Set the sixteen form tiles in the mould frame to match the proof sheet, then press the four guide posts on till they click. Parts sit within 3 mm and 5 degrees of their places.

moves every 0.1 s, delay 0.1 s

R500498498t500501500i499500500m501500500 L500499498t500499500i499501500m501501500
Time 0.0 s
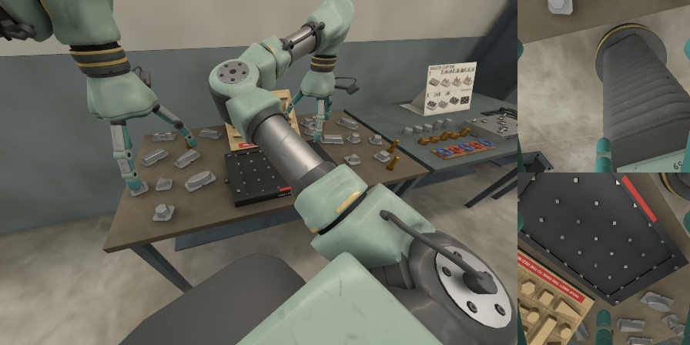C543 R540563380500600500416500445142t500418647i571541647m429541647e490526336 L445552324500600500584500555142t500582647i571459647m429459647e403508270

R505500499499501498500t500509500i492496500m508496500 L498499496t500491500i492505500m508505500
R512503500497502496500t500512500i490494500m510494500 L495499494500499500500t500488500i490506500m510506500
R524507502495503492500t500511500i491494500m509494500 L485499485500497500500t500489500i490505500m510505500
R534509503493505489500t500508499i491495499m509495499 L474499473500495500500t500492500i491505500m509505500
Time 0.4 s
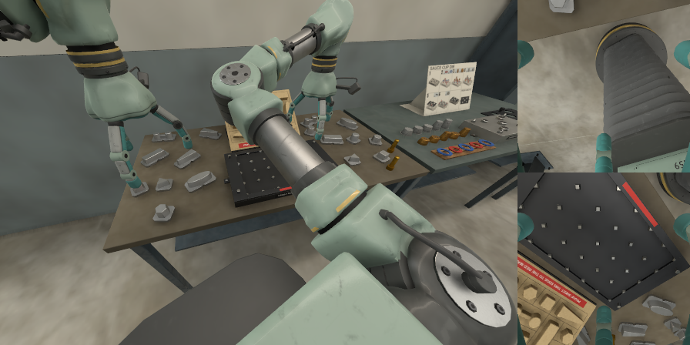C543 R543564380503600498415501447128t500428647i562536647m438536647e491527337 L444552323500600500583500555128t500572647i562464647m438464647e402508269

R546511502490507485500t500506500i491495500m509495500 L461499460500493500500t500494500i490505500m510505500
R556512500487508481500t500505500i491495500m509495500 L451498451500492500500t500495500i490506500m510506500
R563510497485509478500t500506500i490494500m510494500 L446498446500491500500t500495500i491506500m509506500
R565506494485509476500t500507500i490494500m510494500 L445498445500491500500t500493500i490506500m510506500
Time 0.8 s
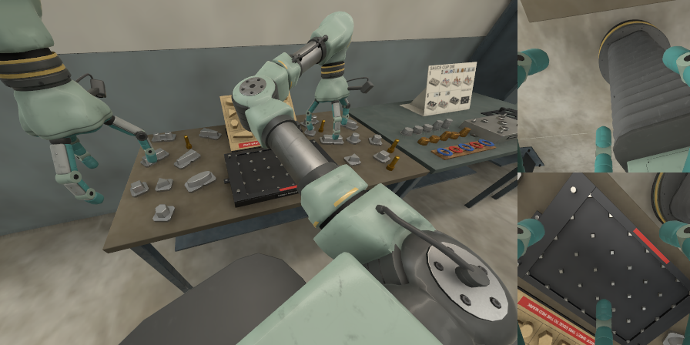C543 R561569381521596483412511453107t500436647i552530647m448530647e499535343 L430552309500600500578500562106t500564647i551470647m449470647e390509258

R564501491484509474500t500508500i490494500m510494500 L446499445500491500500t500492500i490506500m510506500
R562496489484509473500t500508500i490494500m510494500 L446499446499491500500t500492500i490506500m510506500e467511439
R559491487483509473500t500508500i490494500m510494500 L452500452499492500500t500492500i490506500m510506500
R556486486483509472500t500508500i490494500m510494500 L462500461499493500500t500492500i489506500m511506500
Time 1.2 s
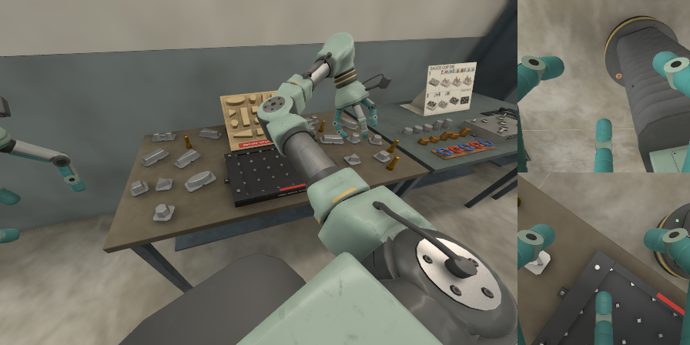C543 R585569377546579461414530459082t500445647i540523647m460523647e513547351 L410552290500600500571499571083t500555647i540477647m460477647e375511235

R552480485482510471500t500508500i489494500m511494500 L475501474t500491500i489506500m511506500
R549476485482510470500t500511500i490494500m510494500 L487502486t500489500i490505500m510505500
R543471485481510470500t500512500i495497500m505497500 L496502494500499500500t500488500i495503500m505503500
R537467485481510469500t500512500i496498500m504498500 L500501498t500488500i496502500m503502500
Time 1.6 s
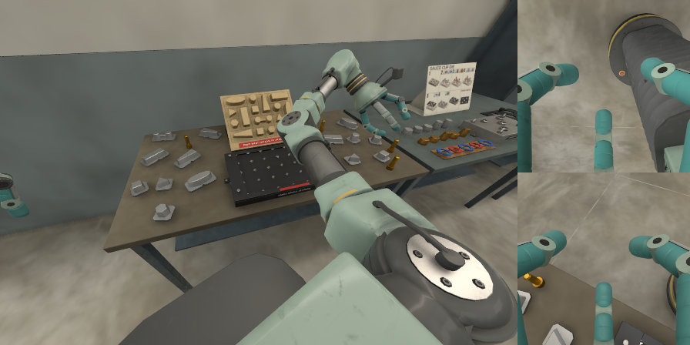C543 R602562373562552441422548461060t500454647i530517647m470517647e527557355 L401552282501600500567499574060t500545647i529483647m471483647e370514222

R530463486481510468500t500509500i499499500m501499500 Lt500494499i498501499m502501499
R524459487481510467500t500508498i488493496m512493496 Lt500492497i488507495m513507495
R516457489481510467500t500504500i499500500m501500500 Lt500495500i499500500m501500500
R509456491481510467500t500508498i491495497m509495497 L500499499t500493498i492505497m508505497
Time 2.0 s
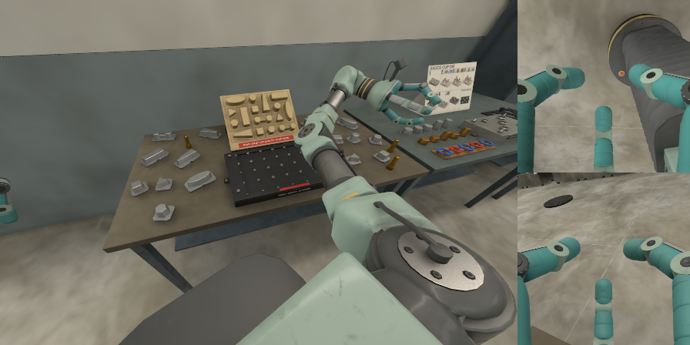C543 R614546367565504424442568455039t500469646i522513645m478513645e540565355 L401553282501600500567499574039t500533645i522487645m479487645e369515221

R501456495481511466500t500501501i505503502m495503502 Lt500485496i485509493m515509493
R494457497481511465500i504502501m496502501 Lt500499500i500501500m500501500
R487459500482511465500 Lt500504502i509495503m491495503
R480462503482510465500
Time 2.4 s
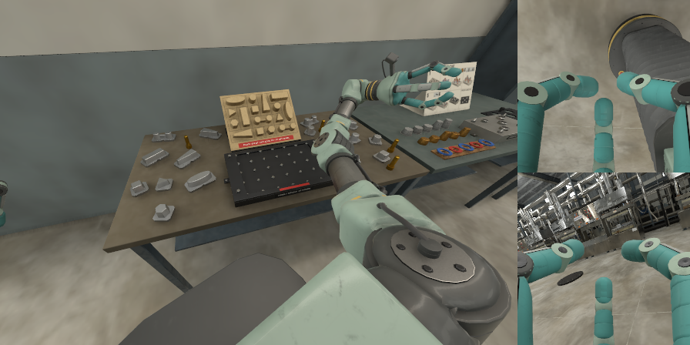C543 R614529366547461421466575443041t500471647i524514646m476514646e553571353 L401553282501600500567499574022t500524644i515492642m485492642e369515222

R474466506483510465500
R469471508483510464500
R464476510484510464500
R460482511485510465500
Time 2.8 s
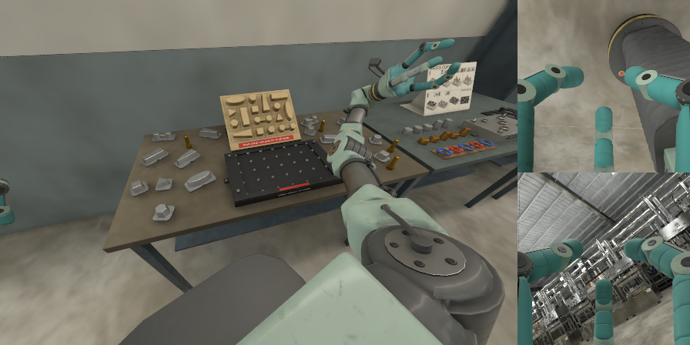C543 R605518369518434427488572432043t500470647i526515647m474515647e564574350 L401553282501600500567499574043t500530646i525486646m475486646e369515222

R456489512486510465500
R454496513487509465500
R452503514489508464500
R452510513490507465500
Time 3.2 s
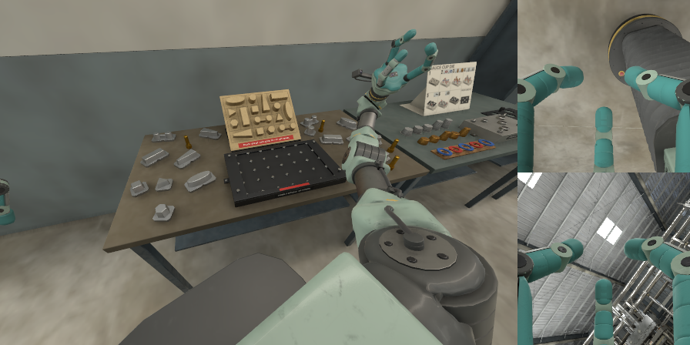C543 R586514376473423443511557418043t500470647i526515647m474515647e574576347 L401553282501600500567499574044t500530646i526485646m474485646e369515222

R451516512491507465500
R451522510493506466500
R451527508495504466500
R452532505496503466500
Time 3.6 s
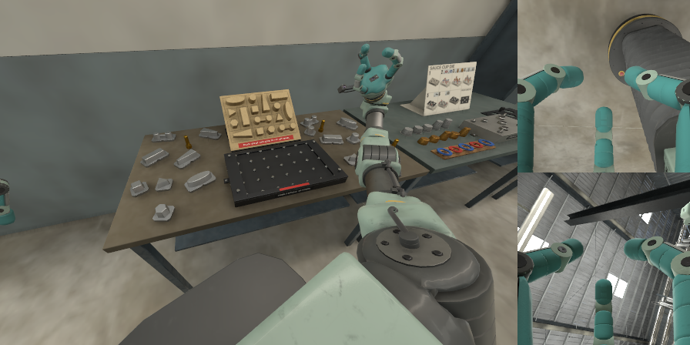C543 R568521381438437454526539412043t500470647i526515647m474515647e581575344 L401553282501600500567499574044t500530646i526485646m474485646e369515222

R452536503498502466500
R453539500500500467500
R455541497502498468500
R456542493505497468500
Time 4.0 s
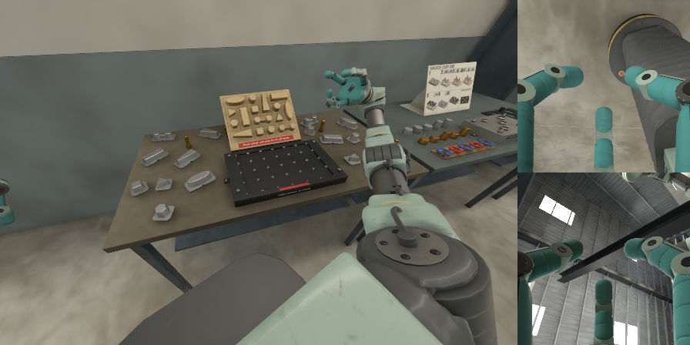C543 R550536383417466456538523411043t500470647i526515647m474515647e585574342 L401553282501600500567499574044t500530646i526485646m474485646e369515222

R457542490508495468500
R458542487510493469500e501485504
R460541485513490470500e498481505
R462538483516488471500e494480507
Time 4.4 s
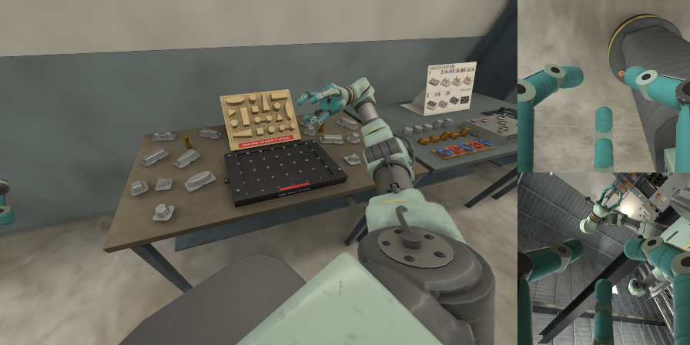C543 R535553380414505448552514416043t500470647i526515647m474515647e586571343 L401553282501600500567500574044t500530646i526485646m474485646e369515222

R464534482520486472500e490479509
R466529482523484473500e487478509
R469523483527482474500e484474511
R473517485530481475500e483471511
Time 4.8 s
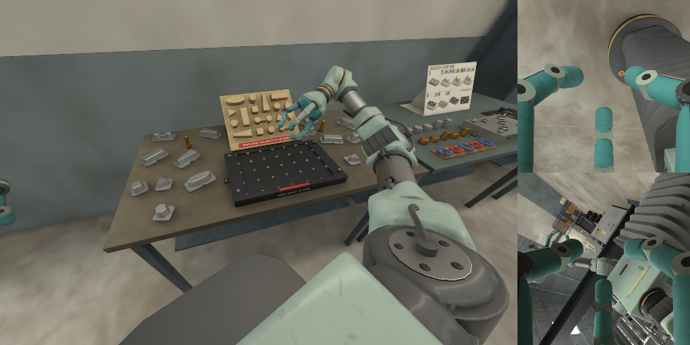C543 R522567375434546441571512430043t500470647i526515647m474515647e584563345 L401553282501600500567500574044t500530646i526485646m474485646e369515222

R477509488533479477500e483464511
R481501491535478478500
R484492494536478480500
R487486497536478481500e483457504
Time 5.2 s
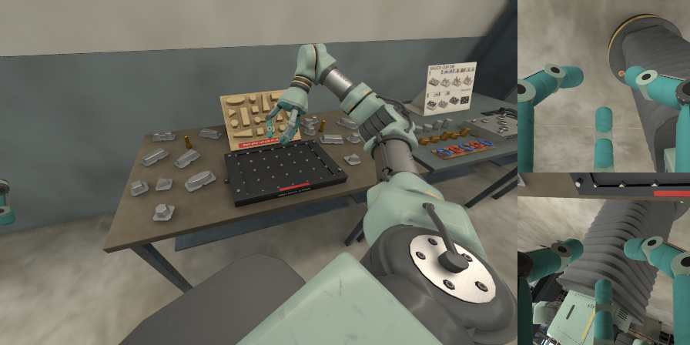C543 R515572371467583455589512457043t500470647i526515647m474515647e579551349 L401553282501600500567500574044t500530646i526485646m474485646e369515222

R490481500534479483500e487457500
R493479501530482486500e489458498
R496481501523486489500e490469498
R498484500517490492500e492476498
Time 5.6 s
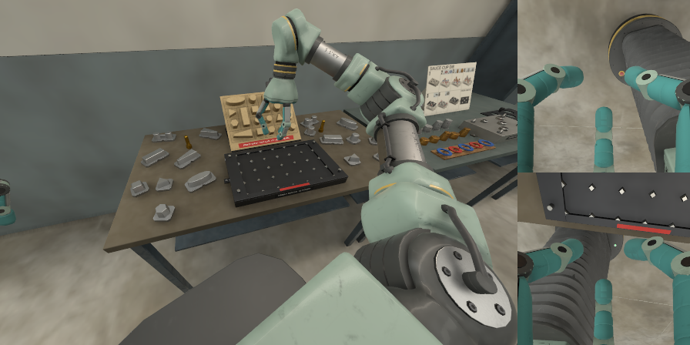C543 R513566373494599488599504484043t500470647i526515647m474515647e574536349 L401553282501600500567499574044t500530646i526485646m474485646e369515222

R499489500510493495500e495485498
R500493500
hold
hold
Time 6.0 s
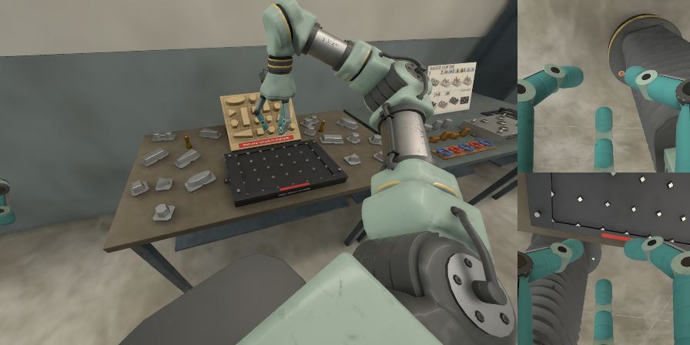C543 R513563374500600500600500493043t500470647i526515647m474515647e573529348 L401553282501600500567499574044t500530646i526485646m474485646e369515222

R500499498
R500499498501500500500
hold
L500499498
L500498497
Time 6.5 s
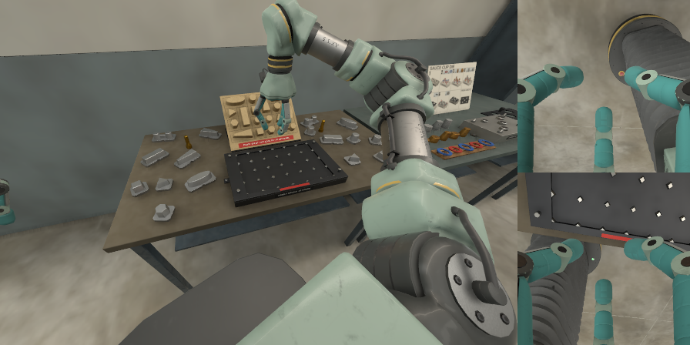C543 R513563374500600500600500493043t500470647i526515647m474515647e573529348 L401553282501600500567499574044t500530646i526485646m474485646e369515222

hold
hold
hold
hold
B501501496
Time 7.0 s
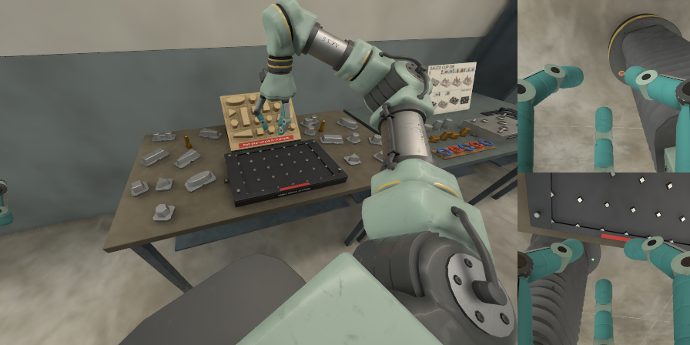C543 R513563374500600500600500493043t500470647i526515647m474515647e573529348 L401553281501600500567499574044t500530646i526485646m474485646e369514221

B502503488
B504505480
B506507472
B508508465
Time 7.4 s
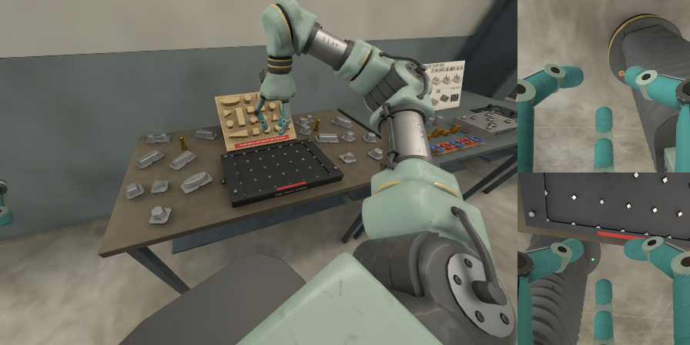C543 R513563374500600500600500493043t500470647i526515647m474515647e572529349 L401553281501600500567499574044t500530646i526485646m474485646e369514220

B509510457
B511512450
B512514443
B514515437
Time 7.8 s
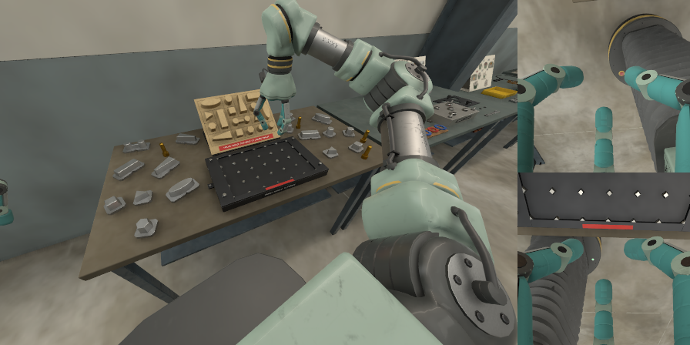C543 R513563374500600500600500493043t500470647i526515647m474515647e571529349 L401553282501600500567499574044t500530646i526485646m474485646e370514219

B515516431
B516517427
B517518423
B518518419
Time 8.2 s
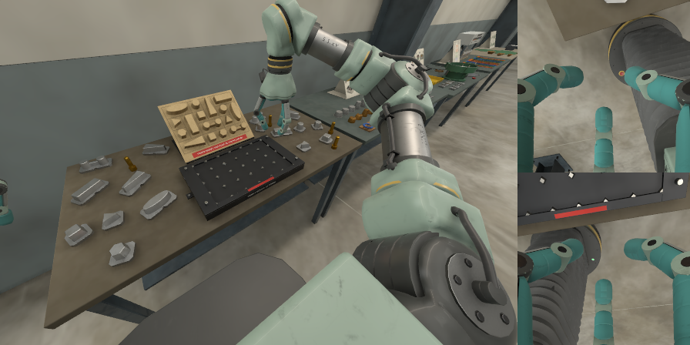C543 R513563374500600500600500493043t500470647i526515647m474515647e571529350 L401553282501600500567499574044t500530646i526485646m474485646e371514218

B519519416
L501499499 B519520414
B519520413
B519520412
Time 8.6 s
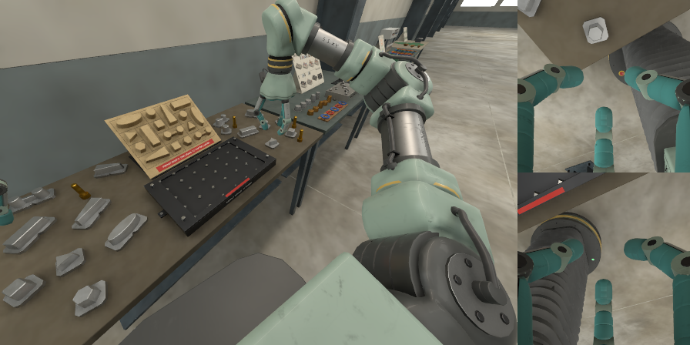C543 R513563374500600500600500493043t500470647i526515647m474515647e571529350 L401553281501600500567499574044t500530646i526485646m474485646e371514217

B520520412
B520520413
B519519415
B518519418
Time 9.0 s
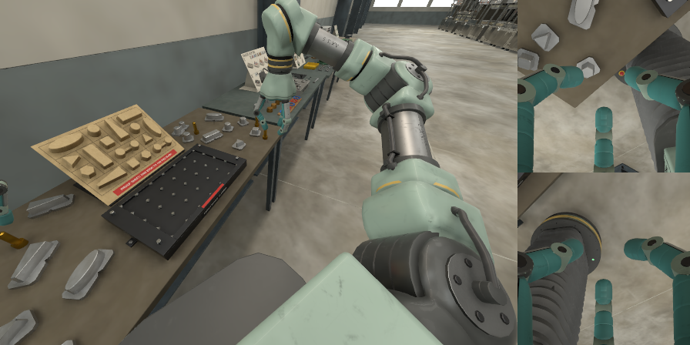C543 R513563374500600500600500493043t500470647i526515647m474515647e571529350 L401553281501600500567499574044t500530646i526485646m474485646e371514217

B517518421
B516517425
B515516429
B515516435
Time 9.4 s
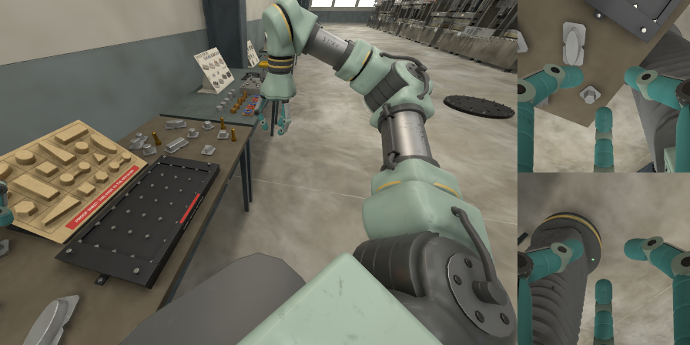C543 R513563374500600500600500493043t500470647i526515647m474515647e571529350 L401553281501600500567499574044t500530646i526485646m474485646e371514218

B513514441
B512513447
B510511453
B508509461
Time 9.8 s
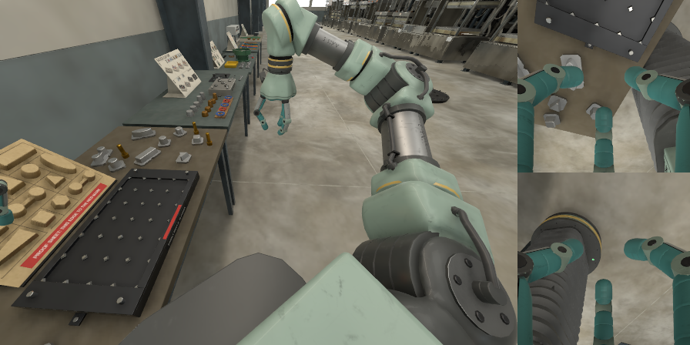C543 R513563374500600500600500493043t500470647i526515647m474515647e574529348 L401553281501600500567499574044t500530646i526485646m474485646e370514221

B506507469
B505506477
B503504484
hold
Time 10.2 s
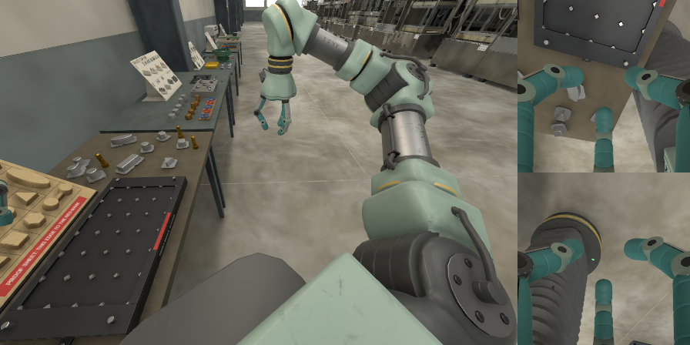C543 R513563374500600500600500493043t500470647i526515647m474515647e573529348 L401553281501600500567499574044t500530646i526485646m474485646e370514221

hold
hold
hold
hold
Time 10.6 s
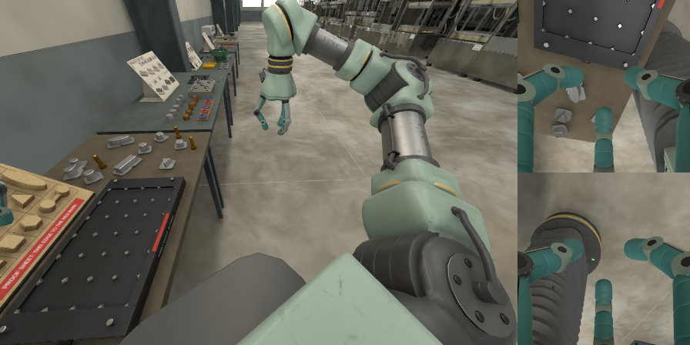C543 R513563374500600500600500493043t500470647i526515647m474515647e573529348 L401553281501600500567499574044t500530646i526485646m474485646e369514221

hold
L500502499t500499500i498501500m502501500
L499506497t500492498i490506497m510506497
L495517493500499500500t500497499i496502499m504502499
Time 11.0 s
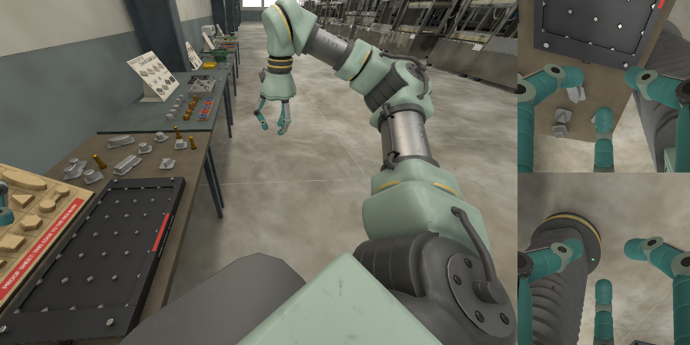C543 R513563374500600500600500493043t500470647i526515647m474515647e573529348 L401553281501600500567499574042t500530646i525486646m475486646e369515221

L488528487500498500500t500489497i487507495m513507495
L475541475500495500500t500503502i504497502m496497502
L462548463500493500500
L452552453500491500500t500506502
